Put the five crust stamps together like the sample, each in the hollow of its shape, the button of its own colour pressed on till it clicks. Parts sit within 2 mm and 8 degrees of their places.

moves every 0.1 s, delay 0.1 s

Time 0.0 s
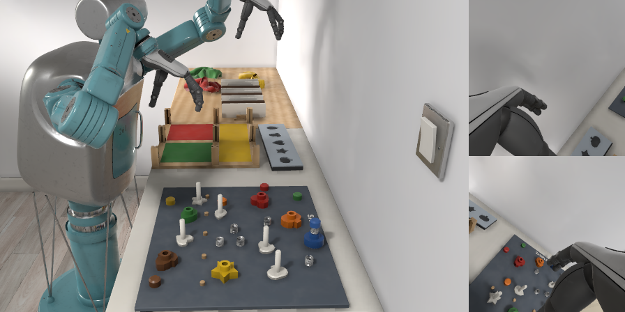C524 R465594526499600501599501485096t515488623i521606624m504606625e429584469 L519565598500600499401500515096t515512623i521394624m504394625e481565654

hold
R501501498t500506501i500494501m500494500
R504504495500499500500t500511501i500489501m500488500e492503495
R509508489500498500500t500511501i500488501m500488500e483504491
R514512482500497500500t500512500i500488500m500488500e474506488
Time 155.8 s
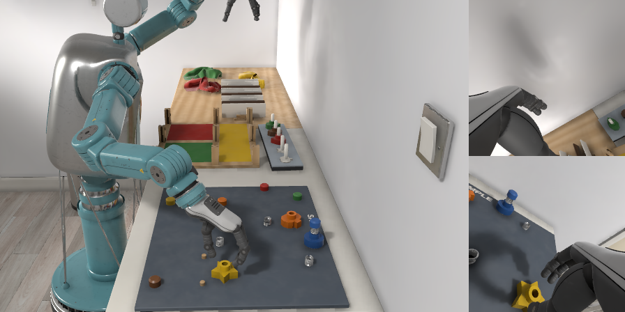C524 R496652452503600500591498459042t515518624i521575626m504575625e419614508 L508565688500600499403500475096t515512623i521394624m504394625e450565725

R500506501
R500509501
R501509501
R500508501
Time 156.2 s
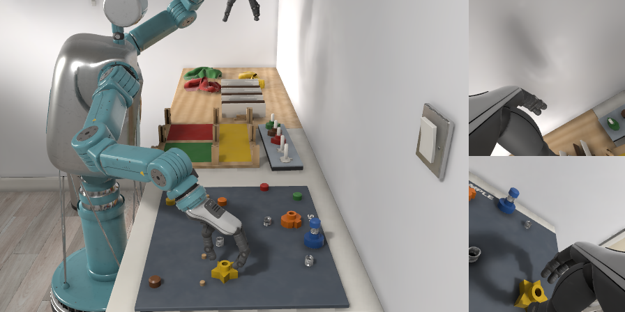C524 R496655452503600500591498459042t515518624i521575626m504575625e419615508 L508565688500600499403500475096t515512623i521394624m504394625e450565725

R499506500
R499504499
R500502499
hold
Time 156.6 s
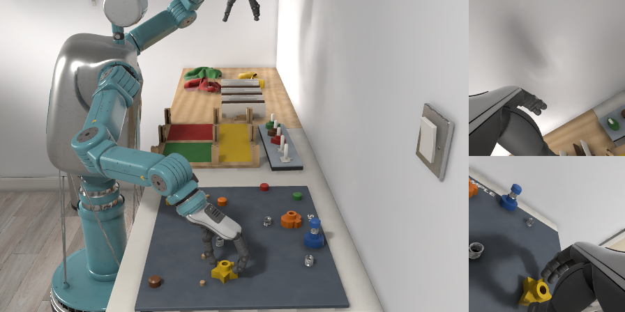C524 R496657452503600500591498459042t515518624i521575626m504575625e419616509 L508565688500600499403500475096t515512623i521394624m504394625e450565725

hold
R500500500
hold
Rt500505500i500495500m500496500
hold
Ri500494500m500496500
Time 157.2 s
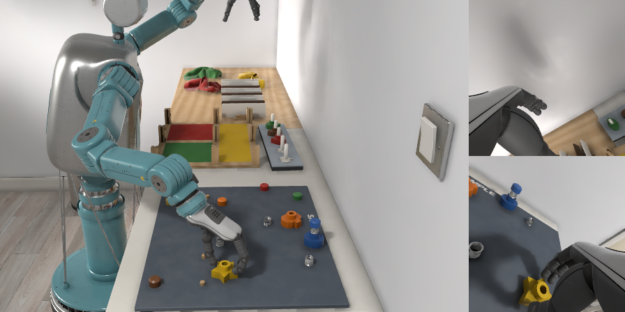C524 R496657452503600500591498460036t515521624i521572626m504573625e419616509 L508565688500600499403500475096t515512623i521394624m504394625e450565725

Rt500504500i500494500m500496500
Rt500504500i500494500m500496500
Rt500504500i500494500m500496500
Rt500504500i500494500m500496500
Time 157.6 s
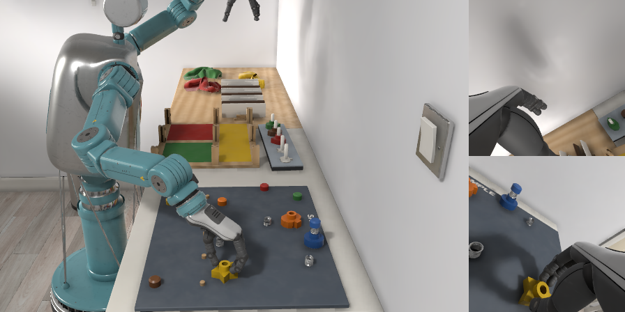C524 R496657452503600500591498459026t515526624i521565626m504568625e419616509 L508565688500600499403500475096t515512623i521394624m504394625e450565725

Rt500505500i500494500m500496500
Rt500505500i500494500m500496500
Rt500500499i500499500m500496501
Rt500500499m500496500
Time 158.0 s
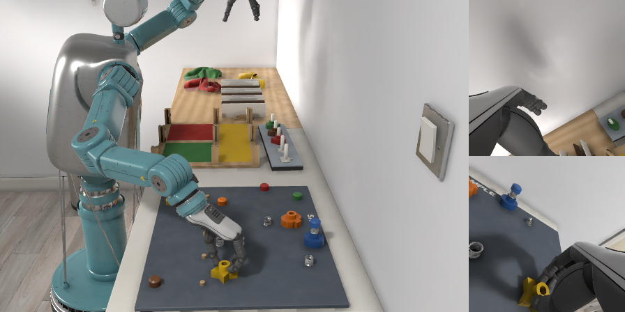C524 R496657452503600500591497459020t515528625i521562626m504563625e419616509 L508565688500600499403500475096t515512623i521394624m504394625e450565725

Rm500495500
Rm500494500
Ri500497499m500499500
Rt501505499i500495498m500500499
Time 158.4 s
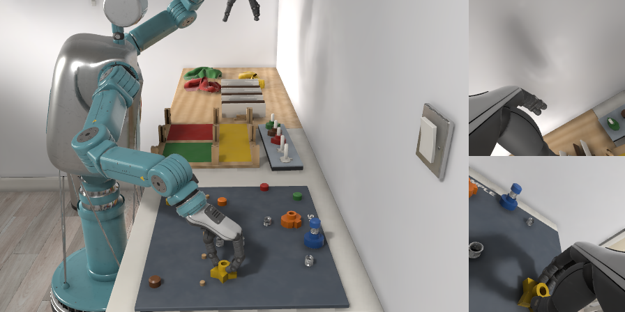C524 R496657452503600500591497460019t515526624i521561626m504559626e419616509 L508565688500600499403500475096t515512623i521394624m504394625e450565725

Rt501507499i500494499
R500497500t500506499i500497499
R500493500t500506499i500497499m500499499
R500488500i500496499
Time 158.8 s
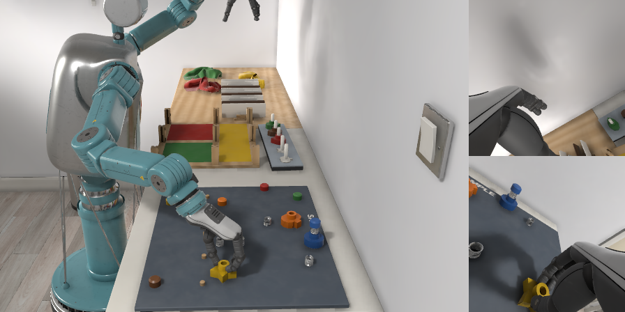C524 R496656452503600500591498459018t515528624i521560625m504561625e419615509 L508565688500600499403500475096t515512623i521394624m504394625e450565725

R500483500
R501477502
R502473507
R505471518500499500500
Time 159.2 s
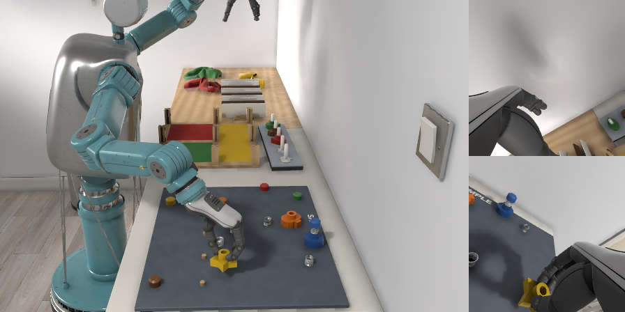C524 R496647453503600500591497460018t515528624i522560626m504560625e419613508 L508565688500600499403500475096t515512623i521394624m504394625e450565725

R508472530500498500500e495501500
R512479541500497501500
R516488548500497500500t501506499m500498500
R517497552500496500500t501507498i499495498
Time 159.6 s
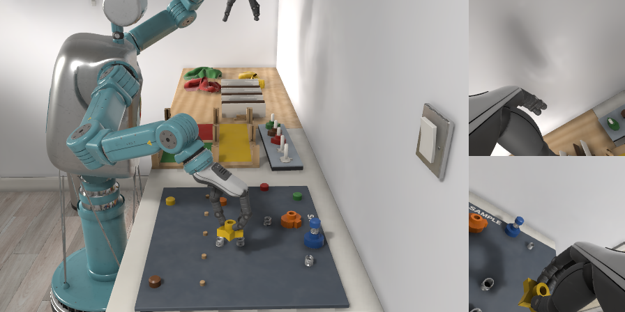C524 R501638469503600499593497463017t515528624i522560626m504560625e416613508 L508565688500600499403500475096t515512623i521394624m504394625e450564725

R517501553500495500500t501508498e497505501
R516501554501495500500m500498499
R516500554501496500500
R515499554501495500500
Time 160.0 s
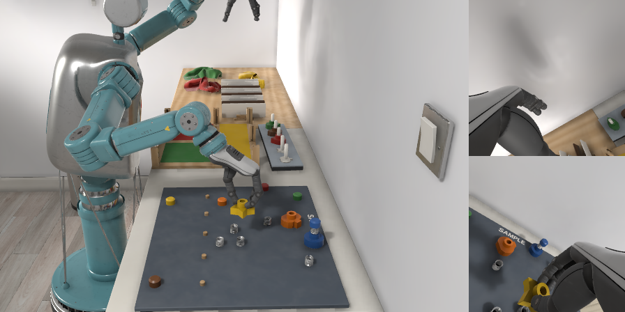C524 R508639491503600499595497468017t515528624i521560625m504560625e415614508 L508565688500600499403500475096t515512623i521394624m504394625e450565725

R514498553501495500500e510496499
R513498552501495500500
R513498551500496500500
R514497553500496500500
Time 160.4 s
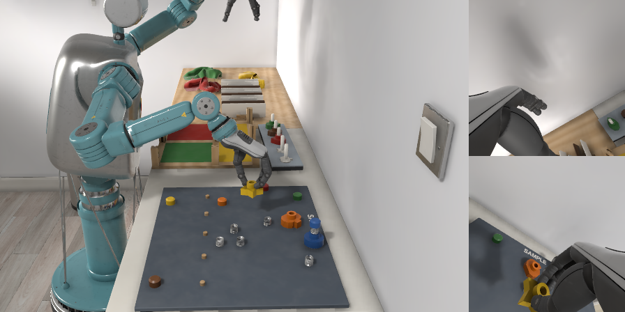C524 R513638513503600499597497475017t515528624i521560625m504560625e420611508 L508565688500600499403500475096t515512623i521394624m504394625e450565725

R515496554501495500500e525488500
R516496554501495500500
R516497553500495500500
R516497553500495500500
